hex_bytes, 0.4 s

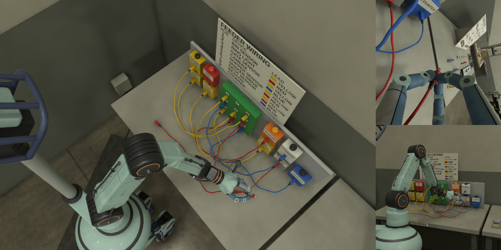R 196 1196 202, 82 46 -34, -8 -51 -86, 5, tips 0 -15 145, 4 2 141, -11 7 145. Base. Camera 1343, -5 92 40, 100 5 0

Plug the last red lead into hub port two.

9E65664B4A1E9EE5DEE9E80080D8007FA7FD7FE81B7FF7F4800800800
